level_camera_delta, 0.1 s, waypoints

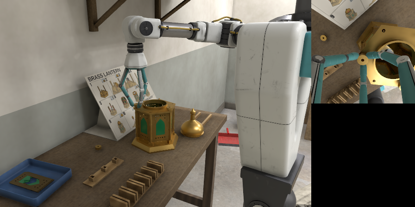R -75 334 935, 0 100 0, 99 0 -12, 20, tips 0 -17 199, 14 6 199, -14 9 199. Base. Camera 511, 0 33 94, 100 1 0

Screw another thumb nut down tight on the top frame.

R500500498500601500484t500509498i486494495m510493497 B500499500
